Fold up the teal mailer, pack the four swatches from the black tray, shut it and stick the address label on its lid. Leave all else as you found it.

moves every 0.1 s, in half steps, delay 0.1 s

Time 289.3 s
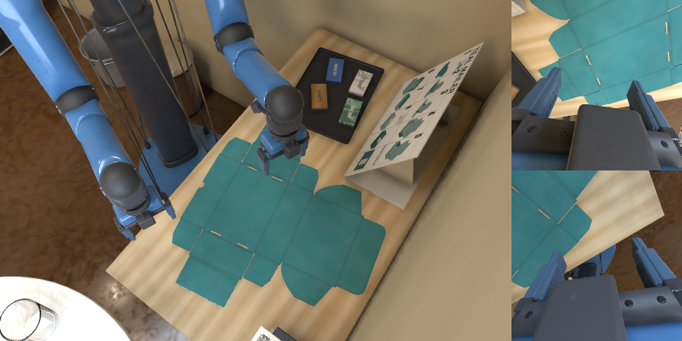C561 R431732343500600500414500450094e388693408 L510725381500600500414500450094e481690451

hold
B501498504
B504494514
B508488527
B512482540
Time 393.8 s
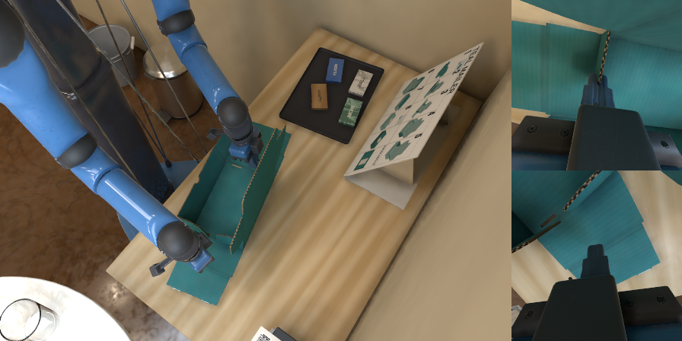C561 R458764330509599512564503423000e393696375 L491765401518598491461498408002e441696475

R500486469506534509500 L499512504498502508500
R502488470506534509500 L499512504496500507500
R502488470506534509500
R500490469506534509500 L498512502499500506500
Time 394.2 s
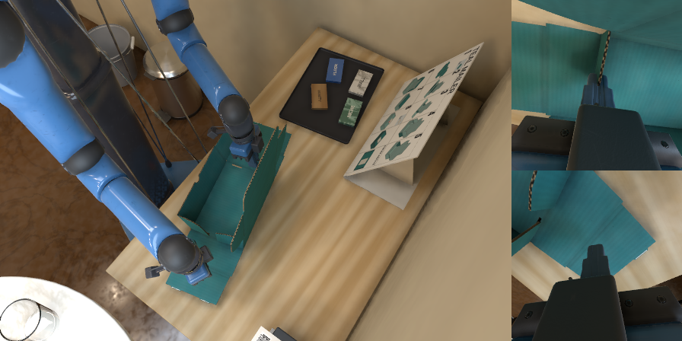C561 R458761323506599515541511410000e398696371 L491765401517598489461496408002e440696476

R499494467506534509500
R499498465506534511500 L497512504496500507500
R502500462506534511500
R500502459506534511500 L499512504496498507500
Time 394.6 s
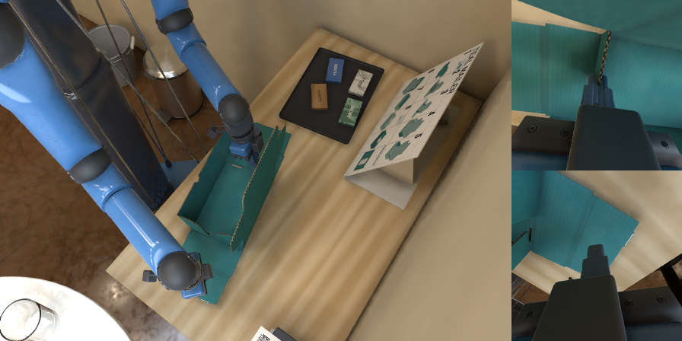C561 R457760314502598519512519402000e404696364 L491765401517598488460496408002e440696476

R498504459504532509500 L499512504496498509500
R498506461502530509500 L499512504494498509500
R497506463502530511500
R498506469504530509500
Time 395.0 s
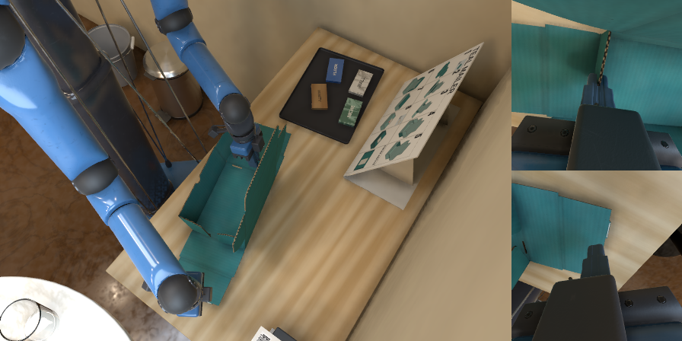C561 R456761307500598521490521403000e408694357 L491765401517598486460494408002e439696477

R499508475504528509500
R500510480502526509500
R499512485503524507500
R500518492503518507500
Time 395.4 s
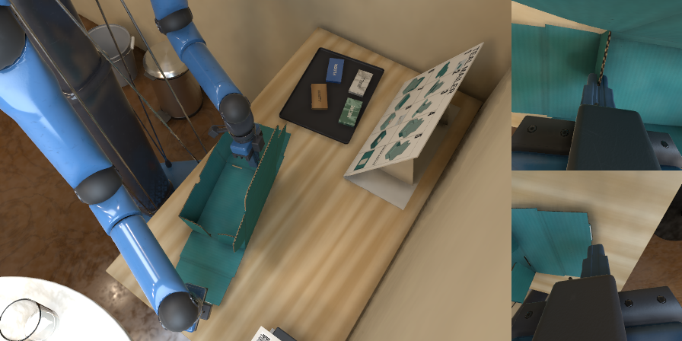C561 R456763302499597524469523408000e411693352 L491765401517598486460494408002e439696477

R501526496505512505500
R504538501507506504500
R504546503505500503500
R504530503
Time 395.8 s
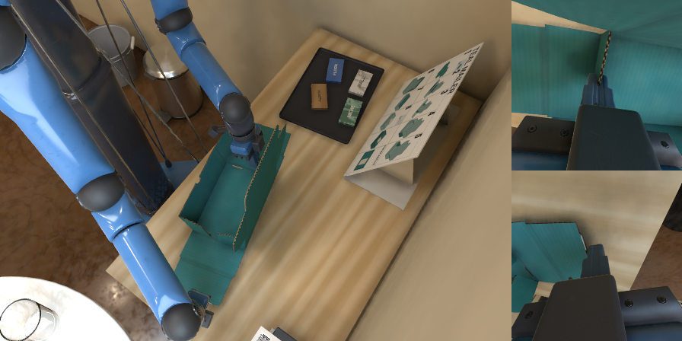C561 R456772302497596529463526411000e414691347 L491765401517598486460494408002e439696477

R502510502
R502500502500500500500
hold
R502500498
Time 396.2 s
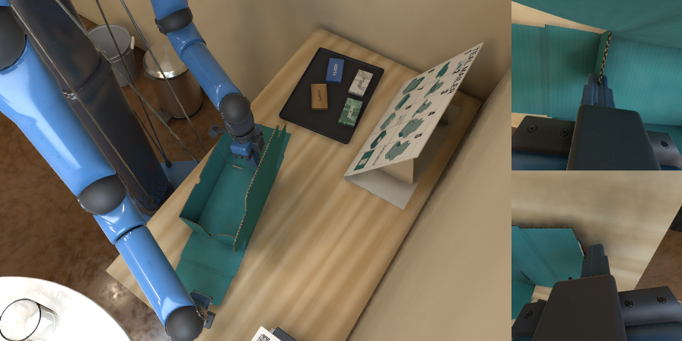C561 R456773302497596529463526411000e415691347 L491765401517598486460494408002e439696477

R513506497501496496500 L497512505494498509500
R522508494502494492500 L497512505494498511500
R516506499499496494500 L497512505494498511500
R509504504499500496500 L497514505494498511500
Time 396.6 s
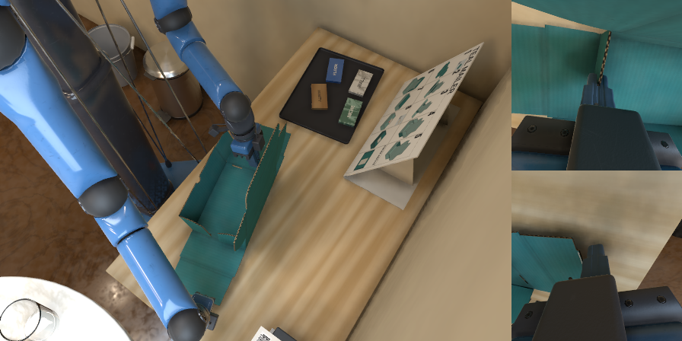C561 R459774301500596529467528410000e416690345 L491764401516597484460492409002e439696477

R504502509
R504500511
R506500511 L497512504496498507500
R506500509
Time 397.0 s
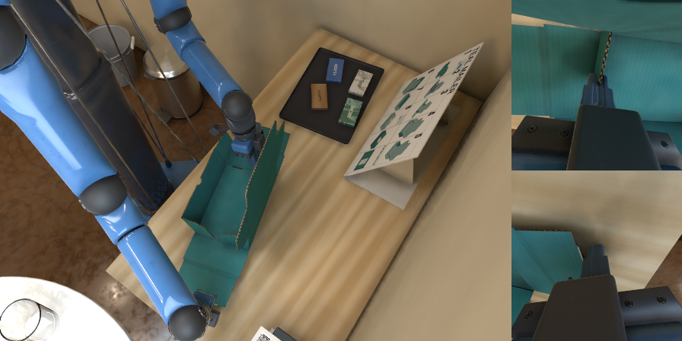C561 R460774303501596529467528410000e415691347 L491765402515597483460490409003e439696477

R505498507 L495512503501498506500
R503494507 L495512503503498505500
R503488507502500498500 L496510501505500505500
R503480507 L494508501505500503500
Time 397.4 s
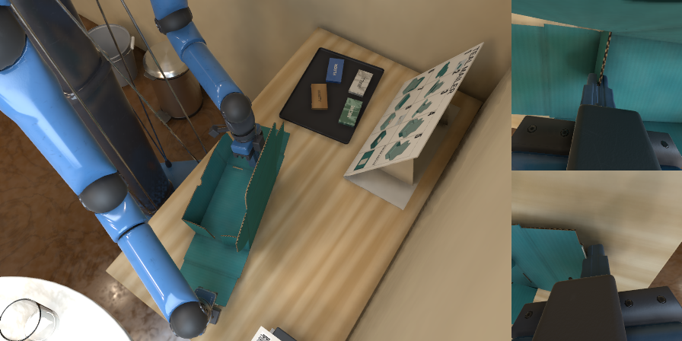C561 R460773304501595530467528410000e415691348 L491765401516598487461494408002e440696476

R503476507504500499500 L494508499506500501500
R502476509505500497500 L494506499506500501500
R504476509505500497500 L495506497508500502500
R504474511503500496500 L495506497508502502500
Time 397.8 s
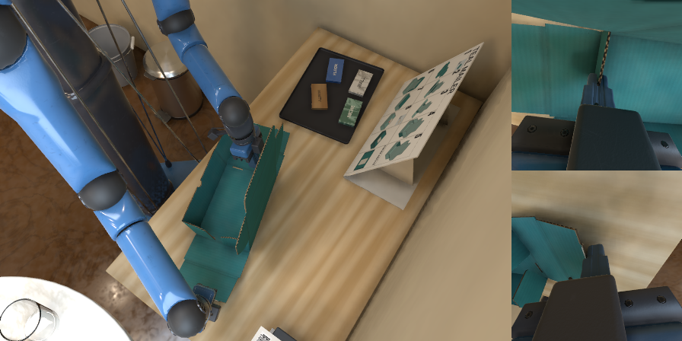C561 R461768306503595532467532411000e414692349 L491765401518598491462499408002e441696475

R505470513503502495500
R507472516503502495500
R504484511
hold
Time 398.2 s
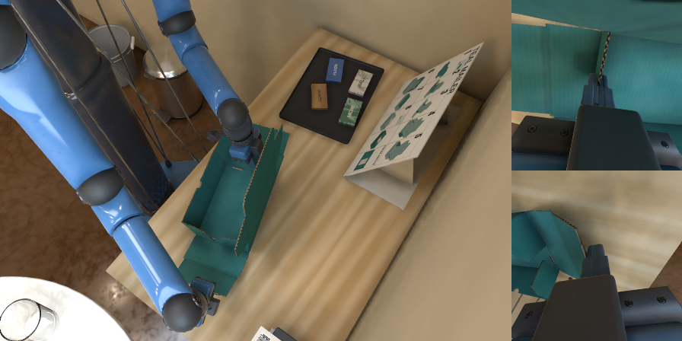C561 R462762309506594533468534412000e412693352 L491765401518598492462500408002e441696474

R500500500
hold
hold
R504494503500500498500 L498506502503502505500
R507486506
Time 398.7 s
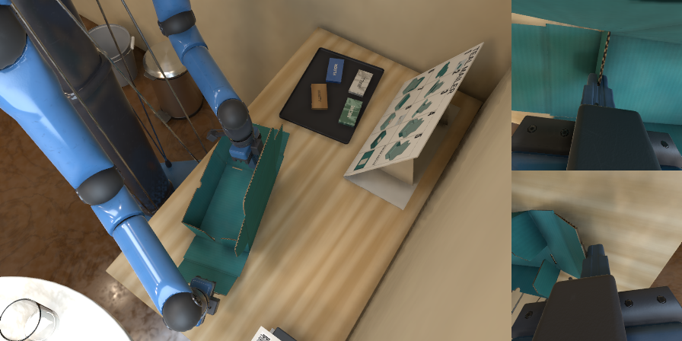C561 R462762309507594534468534412000e411693352 L491765401518598492462500408002e441696474

R509482508500498498500 L498506502503502505500
R508482510
R508480512500498498500 L498504500505502507500
R507478516 L500504500
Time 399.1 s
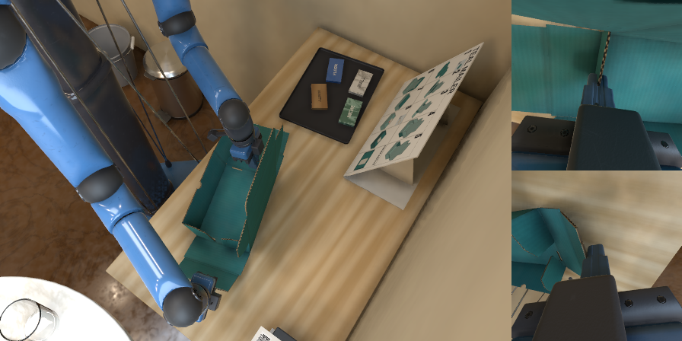C561 R464757311507594534469535411000e411693354 L491765401516598493462500408002e442696473

R505478517498500498500
R502478519 L498506502503502505500
R502476521
R503474523500500498500 L498506502503500505500
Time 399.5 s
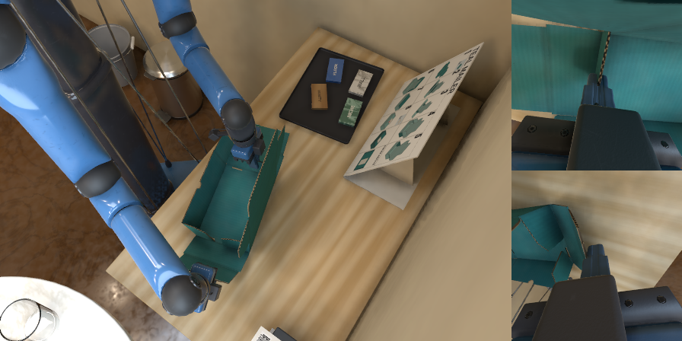C561 R464752315508594533470534411000e409694358 L491765401515599494461500408002e442696473

R505474526498500498500
R505476527
R506478530498502500500
R507478534
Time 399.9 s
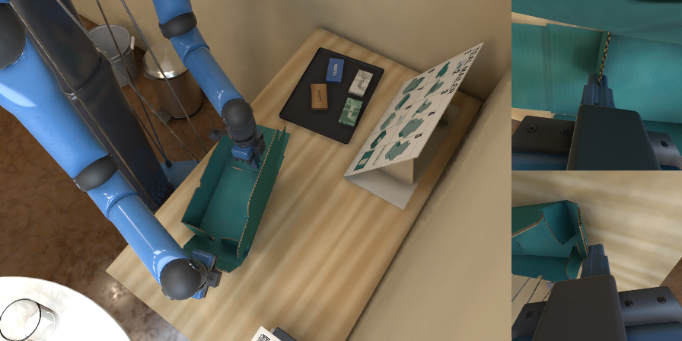C561 R466747322510594531469533411000e406695362 L491765401514599494461500408002e442696472

R507480534498500500500
R508482532496500499500
R508484532496500499500
R506486532496500499500
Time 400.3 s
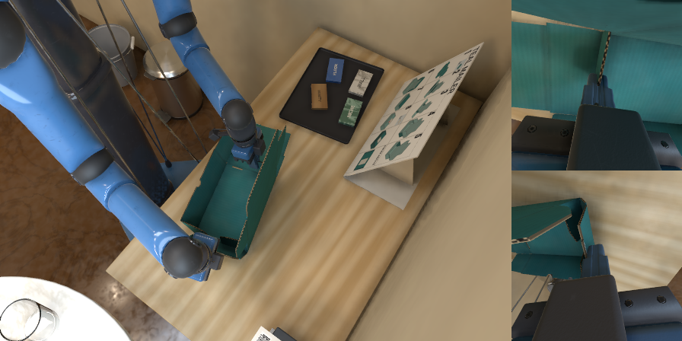C561 R467743329510595528469530410000e403696366 L491765401514599494461500408002e442696472

R506490530
R508492530498500500500
R508494530496500499500
R508496530496500499500
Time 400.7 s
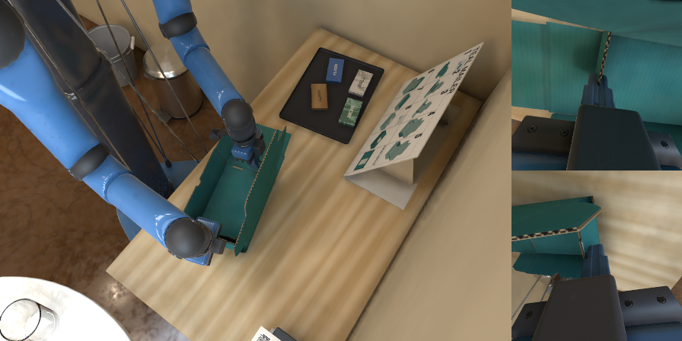C561 R469741336511596525469527409000e400696369 L491765400514599494461500408002e442696472

R509498528496500499500
R507498526
R507500524498500500500
R507502524
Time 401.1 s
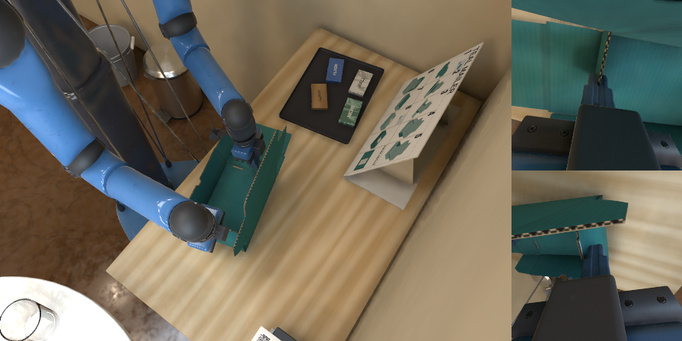C561 R470740342511597523469525408000e398696371 L491765400514599494461500408002e442696472

R506502522
R505500517498500500500
R504500509
R502500502
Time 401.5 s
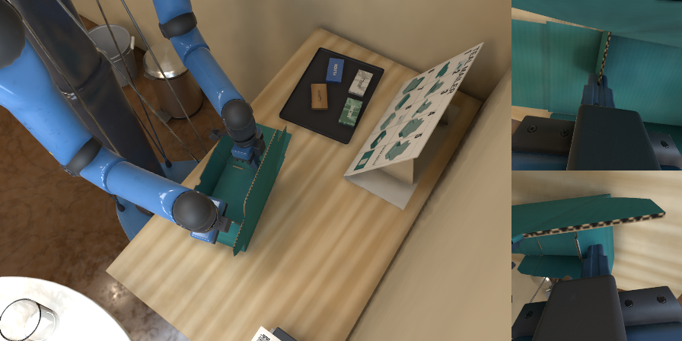C561 R471740345511597522469524408000e396696372 L491765400514599494461500408002e442696472

hold
hold
R503502505
R504504509500500502500
R506506511
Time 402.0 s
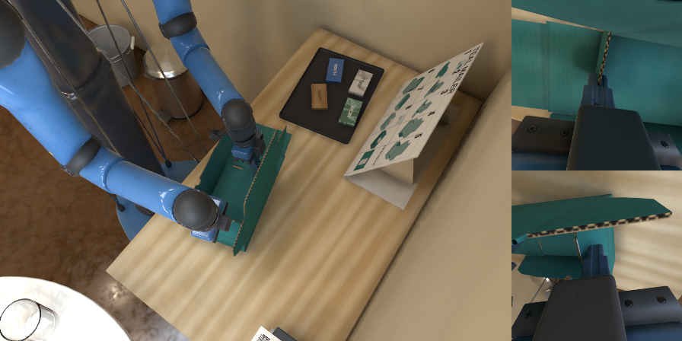C561 R471741346511597521469524408000e396696372 L491765400514599494461500408002e442696472

R506506511498500502500
R505508513
R505508515
R505510515498500500500
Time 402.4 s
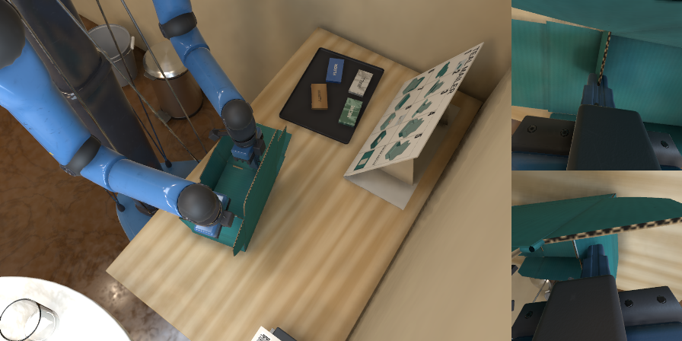C561 R473742349510597520469522408000e396696372 L491765400514599494461500408002e442696472

R505514515498500502500
R505516515
R503518515498500502500
R503518515
